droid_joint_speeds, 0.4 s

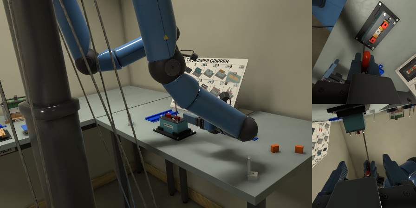R joints 31 0 53 79 -105 51, 355 -135 921, 22 98 0, -98 22 0, 80. L joints -40 5 104 0 -109 145, 371 -28 995, 0 0 -100, 97 26 0, 16. Torso joints 843. Base. Camera -410 -699 1238, 68 68 -27, 68 -72 -10

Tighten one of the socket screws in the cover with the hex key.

[0.00, 0.00, 0.00, 0.00, 0.00, 0.00, 0.15, 0.00, 0.00, 0.00, 0.00, 0.00, -0.37, 0.91, 0.000, 0.000, 0.000, 0.000]
